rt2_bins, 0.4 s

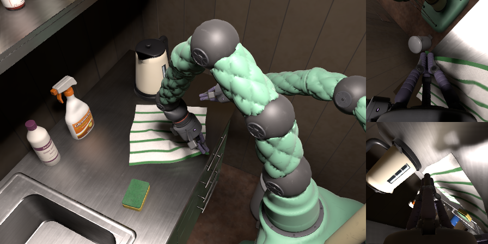R 385 551 983, 0 80 -60, 0 -60 -80, 2. L 154 445 979, 5 -54 -84, -90 34 -27, 4. Camera -424 252 1857, 58 28 -77, 44 -90 0

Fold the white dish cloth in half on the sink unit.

0 122 121 116 111 125 161 180 128 128 128 128 128 128 253
